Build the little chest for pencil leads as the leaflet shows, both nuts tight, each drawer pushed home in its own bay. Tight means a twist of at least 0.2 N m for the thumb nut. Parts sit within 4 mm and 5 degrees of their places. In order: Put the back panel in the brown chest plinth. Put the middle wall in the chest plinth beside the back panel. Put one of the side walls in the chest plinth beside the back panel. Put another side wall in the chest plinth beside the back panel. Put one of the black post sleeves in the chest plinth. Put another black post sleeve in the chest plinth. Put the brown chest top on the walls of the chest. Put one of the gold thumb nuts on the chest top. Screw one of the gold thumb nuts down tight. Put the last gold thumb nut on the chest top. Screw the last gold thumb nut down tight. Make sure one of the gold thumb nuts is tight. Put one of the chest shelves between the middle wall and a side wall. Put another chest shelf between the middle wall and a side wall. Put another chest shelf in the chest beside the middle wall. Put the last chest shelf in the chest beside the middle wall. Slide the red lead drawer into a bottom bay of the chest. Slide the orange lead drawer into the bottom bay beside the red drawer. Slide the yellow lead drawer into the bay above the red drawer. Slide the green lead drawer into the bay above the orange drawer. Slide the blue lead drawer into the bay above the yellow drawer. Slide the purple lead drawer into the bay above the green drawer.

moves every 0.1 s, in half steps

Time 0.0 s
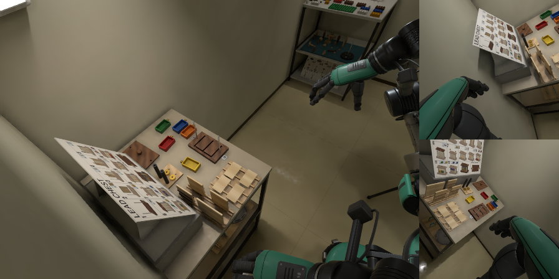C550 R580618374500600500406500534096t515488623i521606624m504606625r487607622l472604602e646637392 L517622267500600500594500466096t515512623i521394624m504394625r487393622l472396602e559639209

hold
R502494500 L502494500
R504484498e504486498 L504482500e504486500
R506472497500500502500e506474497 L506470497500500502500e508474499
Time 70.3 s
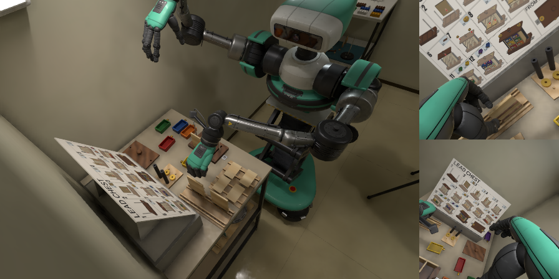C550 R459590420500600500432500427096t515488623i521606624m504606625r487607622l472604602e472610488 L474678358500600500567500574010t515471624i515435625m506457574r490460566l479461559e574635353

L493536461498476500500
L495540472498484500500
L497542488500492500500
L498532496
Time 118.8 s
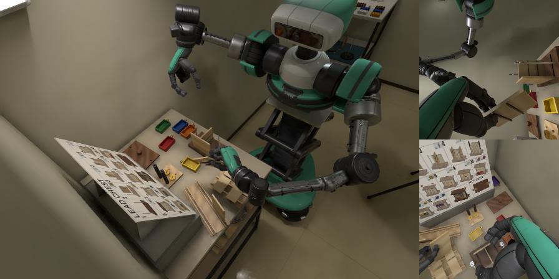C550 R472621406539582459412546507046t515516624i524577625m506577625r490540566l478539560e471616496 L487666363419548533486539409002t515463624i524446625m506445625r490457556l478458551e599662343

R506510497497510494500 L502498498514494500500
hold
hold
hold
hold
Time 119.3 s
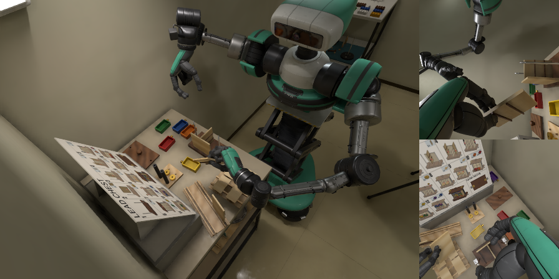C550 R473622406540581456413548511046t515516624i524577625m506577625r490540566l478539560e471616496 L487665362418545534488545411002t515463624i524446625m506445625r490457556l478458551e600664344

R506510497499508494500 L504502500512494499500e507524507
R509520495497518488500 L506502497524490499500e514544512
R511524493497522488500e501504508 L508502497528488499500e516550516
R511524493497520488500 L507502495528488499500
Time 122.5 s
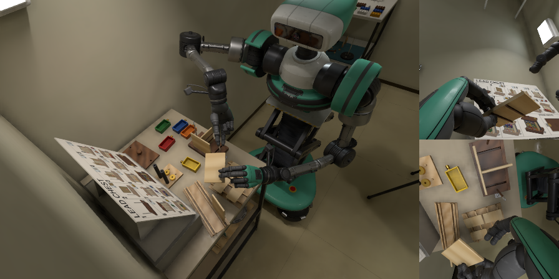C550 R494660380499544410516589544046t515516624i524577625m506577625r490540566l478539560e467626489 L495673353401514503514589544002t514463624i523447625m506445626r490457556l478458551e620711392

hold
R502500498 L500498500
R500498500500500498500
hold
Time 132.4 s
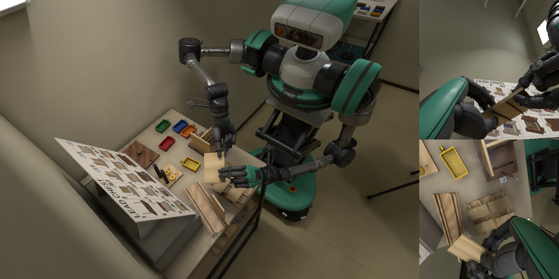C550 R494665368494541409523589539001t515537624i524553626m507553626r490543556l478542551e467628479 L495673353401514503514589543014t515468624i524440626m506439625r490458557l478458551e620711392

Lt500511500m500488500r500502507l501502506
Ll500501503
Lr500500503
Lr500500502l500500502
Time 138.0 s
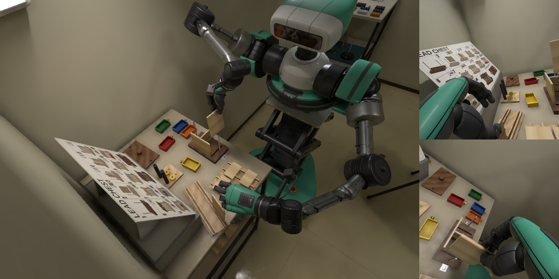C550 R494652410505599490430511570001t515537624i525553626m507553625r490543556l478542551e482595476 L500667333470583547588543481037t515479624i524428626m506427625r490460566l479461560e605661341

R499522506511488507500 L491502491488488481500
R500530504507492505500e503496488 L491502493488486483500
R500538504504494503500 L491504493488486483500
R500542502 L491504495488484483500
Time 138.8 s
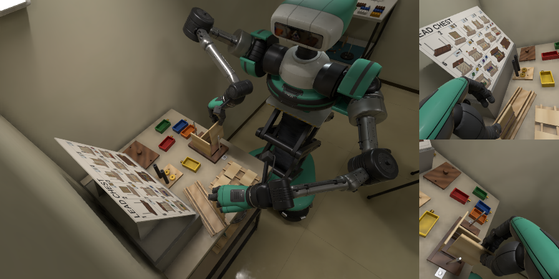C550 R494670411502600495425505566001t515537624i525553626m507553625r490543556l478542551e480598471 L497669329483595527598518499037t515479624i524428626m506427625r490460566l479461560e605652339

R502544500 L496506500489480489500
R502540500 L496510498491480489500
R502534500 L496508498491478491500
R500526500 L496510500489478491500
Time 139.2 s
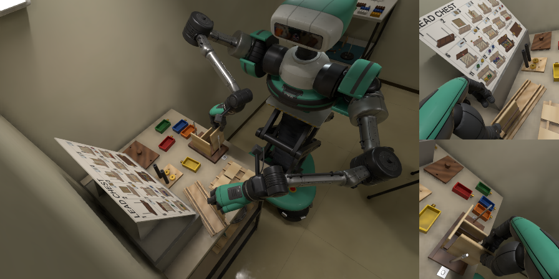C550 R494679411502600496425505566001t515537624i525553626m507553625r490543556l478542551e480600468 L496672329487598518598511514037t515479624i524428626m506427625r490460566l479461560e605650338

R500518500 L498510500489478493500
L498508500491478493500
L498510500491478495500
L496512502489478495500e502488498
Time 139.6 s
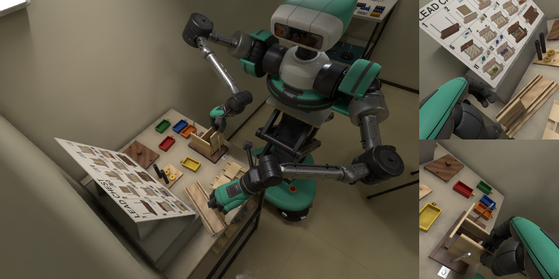C550 R494680411502600495425505566001t515537624i525553626m507553625r490543556l478542551e479601467 L496674328489599509595508530037t515479624i524428626m506427625r490460566l479461560e606648338

L498512502490476497500
R500500502 L498512502492476497500
L498512502492478497500
Rt502515494m499493496 L498510502492480499500
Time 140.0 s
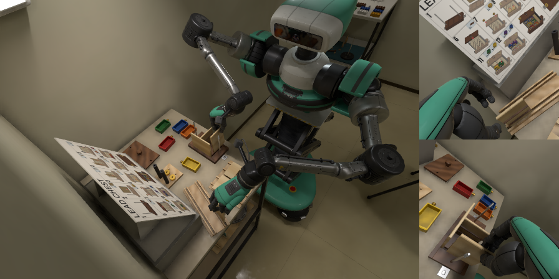C550 R494680411502600495425505566001t515537624i525553626m507553625r490543556l478542551e479601467 L495677328491600500589508545037t515479624i524428626m506427625r490460566l479461560e605647338

L498508502492484499500
L500506502494488499500
L500504502496492498500
L500500502498496500500
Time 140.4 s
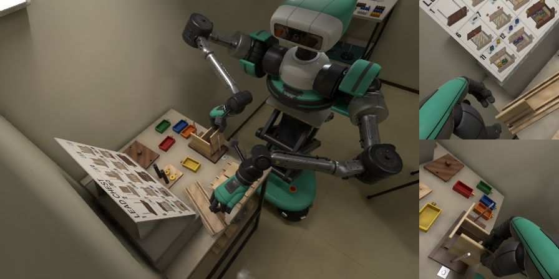C550 R494680411502600495425505566001t516537624i525553626m506553625r490543556l478542551e479601467 L495678329491600496585510552037t515479624i524428626m506427625r490460566l479461560e604647338

L500500500500498500500
hold
hold
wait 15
R500500498502500502500
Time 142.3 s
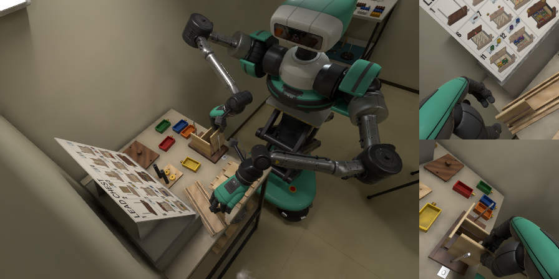C550 R494680411502600495425505566001t516537624i525553626m506553625r490543556l478542551e479601467 L495679328491600496584510553037t515479624i524428626m506427625r490460566l479461560e604647338

R500504498502500504500
R500508496503500506500
R498510496503500508500
R496510497503500508500
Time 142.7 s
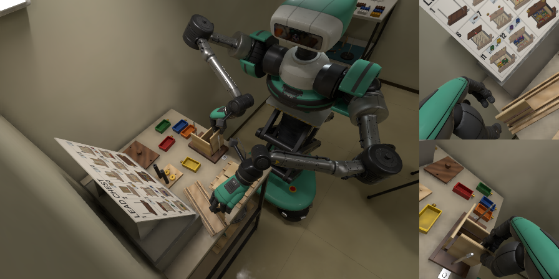C550 R493682411498600498425500566001t516537624i525553626m506553625r490543556l478542551e480602464 L495679328491600496584510553037t515479624i524428626m506427625r490460566l479461560e604647338

R498510496503500508500
R498510496
R498510498
R500508500
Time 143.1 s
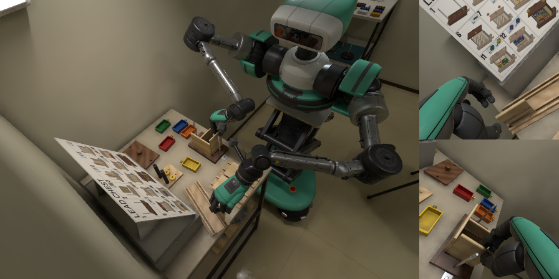C550 R492685410495600499425497566001t516537624i525553626m506553625r490543556l478542551e481602461 L495679328491600496584510553037t515479624i524428626m506427625r490460566l479461560e604647338

R500504500
hold
R500500500
Rt502514495i497492497m499494497
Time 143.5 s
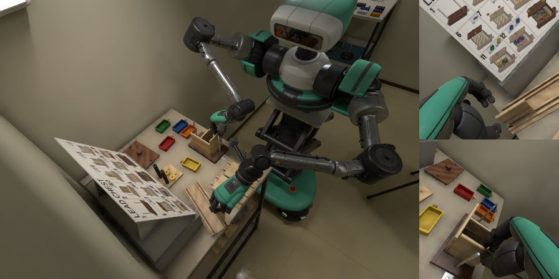C550 R492685410495600499425497566001t516537624i525553626m506553625r490543556l478542551e481603461 L495679328491600496584510553037t515479624i524428626m506427625r490460566l479461560e604647338

hold
hold
hold
hold
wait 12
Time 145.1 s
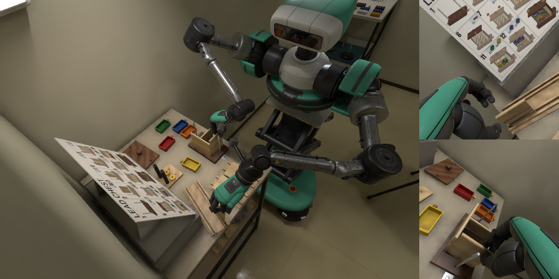C550 R492685410495600499425497566001t515537624i523554626m506553625r490543556l478542551e480603461 L495679328491600496584510553037t515479624i524428626m506427625r490460566l479461560e604647338

R500500500498496504500
R500502500499492506500
R502502500498494504500
hold
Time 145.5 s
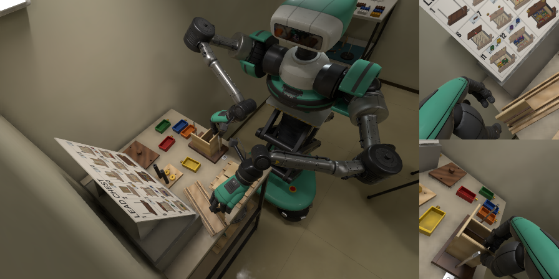C550 R492686410492600498423495563001t515537624i523554626m506553625r490543556l478542551e481602460 L495679328491600496584510553037t515479624i524428626m506427625r490460566l479461560e604647338

R500502500
R498504500t501514495
R500506502
R500506500
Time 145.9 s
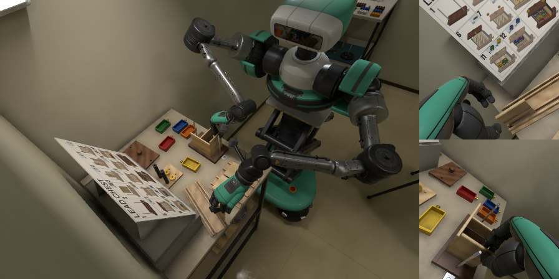C550 R492687410492600498423495563001t515537624i523554626m506553625r490543556l478542551e481603460 L495679328491600496584510553037t515479624i524428626m506427625r490460566l479461560e604647338

R500504500
hold
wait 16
R500500500t500513495i498491496
R500502500
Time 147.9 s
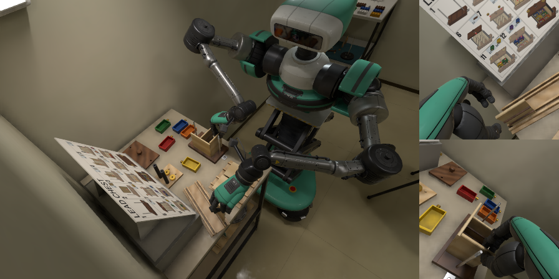C550 R492687410492600498423495563001t515537624i523553626m506553625r490543556l478542551e481603460 L495679328491600496584510553037t515479624i524428626m506427625r490460566l479461560e604647338

R502504500
R502504500e503496496
R500504500
R500506500
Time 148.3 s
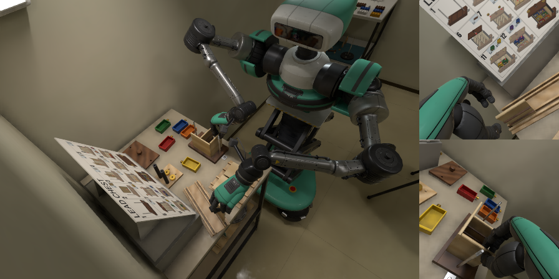C550 R492688410492600498423495563001t515537624i523553625m506553625r490543556l478542551e481603459 L495679328491600496584510553037t515479624i524428626m506427625r490460566l479461560e604646338

R500506502 L500500502
R500504502
hold
R500502500
hold
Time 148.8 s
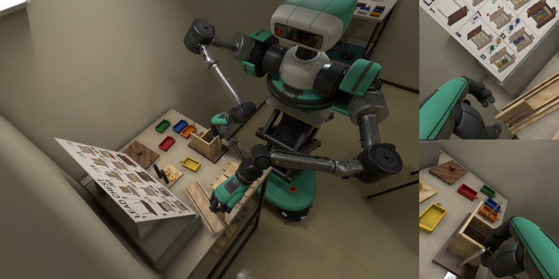C550 R492689410492600498423495563001t515537624i523553625m506553625r490543556l478542551e481603459 L495678329491600496584510553037t515479624i524428626m506427625r490460566l479461560e604646338

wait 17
R500502502t500509497i499495498m500497498
Rt500502500i500499500m500499500
Rt500499500i500501500m500501500
Rt500498500i500501500m500501500
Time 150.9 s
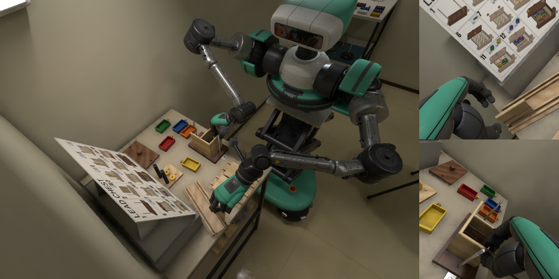C550 R492689410492600498423495563003t514536624i523554626m506554625r490543556l478542551e481603459 L495679328491600496584510553037t515479624i524428626m506427625r490460566l479461560e604646338

Rt500498500i500502500m500502500
Rt500498500i500503500m500503500
Rt500496500i500507500m500507500r500499502l500499501
Rr500497503l501498505
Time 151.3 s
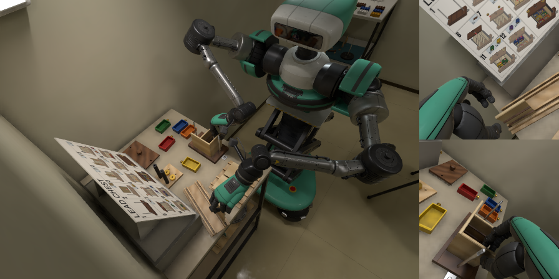C550 R492690410492600498423495563009t514533624i523558626m506558625r490543556l478542551e481603459 L495679328491600496584510553037t515479624i524428626m506427625r490460566l479461560e604646338

Rt501499500r500498506l500499503
Rr500499504l501499505
Rr500500503l500499504
Rr500500502
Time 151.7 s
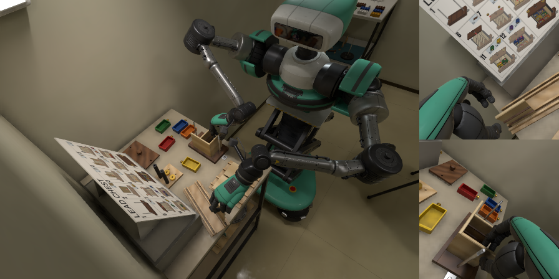C550 R492690410492600498423495563015t515532624i523562626m506562625r490540562l479540557e481603459 L495679328491600496584510553037t515479624i524428626m506427625r490460566l479461560e604646338

Rr500500502l500499502
Rm501500500r500500502
Rr500500502l501500501
R502496500r500500502 Lt500497500i500505500m500504500
R502486502 Lt500496500i500506500m500505500
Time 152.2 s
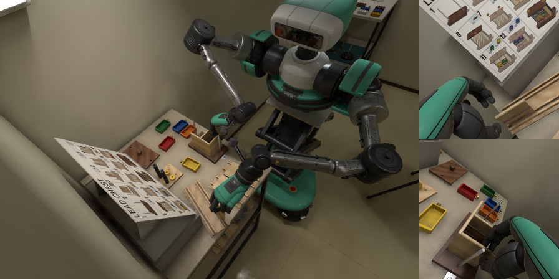C550 R492689410492600498423495563015t515532624i523562626m507562625r490540565l479539559e481603459 L495679328491600496584510553033t515478624i524430626m506429625r490460566l479461560e604646338

R502472502 Li500506500m500505500
R500456504 Lt500497500m500504500
R497446508 Lt500497500
R491442511 Lt500501500m500501500
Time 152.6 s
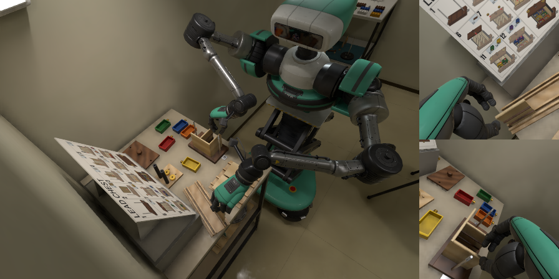C550 R492679411492600497423495563015t515532624i523562626m507562625r490540566l479539559e481600463 L495679328491600496584510553025t515474624i524434626m506434625r490460566l479461560e604646338

R485440512 Lt500496499i499503499m500502499r500500499l500500499
R479440513e505480540 Lt500498500i499500500m500501500
R475444513500498500500 Lt500496500i500502500m500502500
R469452514502496500500 Lt501493499i500503499m500504499r500500498l500499498
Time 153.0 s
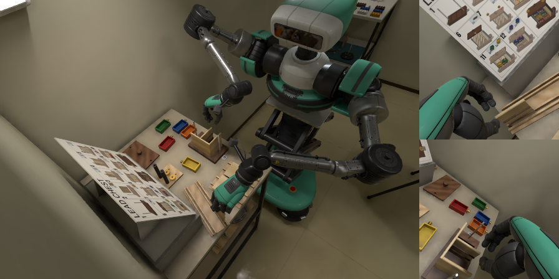C550 R487667414492600497422496562015t515532624i523562626m507562625r490540566l479539559e481596473 L495679328491600496584510553020t515471624i523436625m506436625r490460566l479461559e604647338

R461460513502494500500 Lt500500501i501499500m500499500r500500501l500500501
R451470512502490500500 Lr500500501l500500501
R443480511502486498500 Lt499504501i500497501
R439484513502484498500
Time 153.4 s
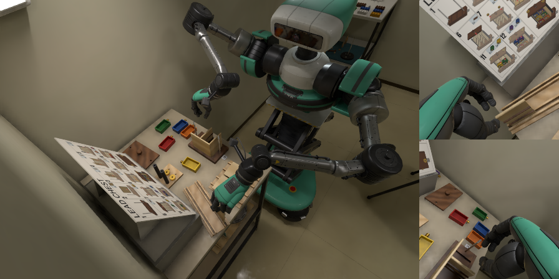C550 R476661416494600498417496556015t515532624i523562626m507562625r490540566l479539559e479598482 L495678328491600496584510553022t515472625i524434625m506435625r490460566l479461560e604647338

R439484513500484500500e491510545
R441484511500484500500
R441484509502484500500 L500500500
R441486511502486500500 L498506500
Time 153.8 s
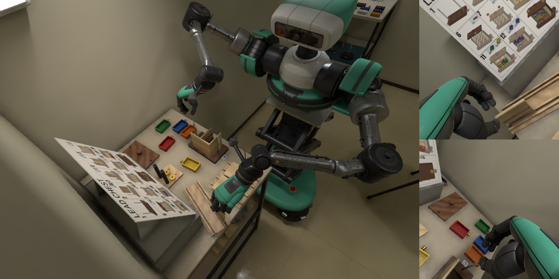C550 R463657419496600499411497545015t515532624i523562626m507562625r490540566l479539559e477600491 L495679328491600496584510553023t515472624i523434626m506435625r490460566l479461560e604646339

R441484511500486500500e488528536 L496510498500500498500
R439484513500484498500 L496514500502500496500
R437486514502484498500 L494516501
R439486513502484500500e491528525 L494520501502500498500
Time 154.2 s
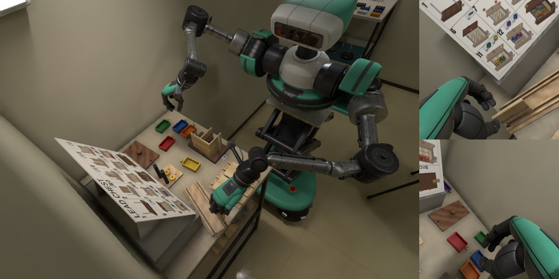C550 R449654421498600499406498534015t515532624i523562626m507562625r490540566l479539559e475606498 L494682328493600496585507553023t515472624i523434626m506435625r490460566l479461560e603647339

R441484511500484500500e489536523 L496522498
R441484513500484500500 L498522498
R443484513500486500500 L498520500
R449484510500488500500 L498516500
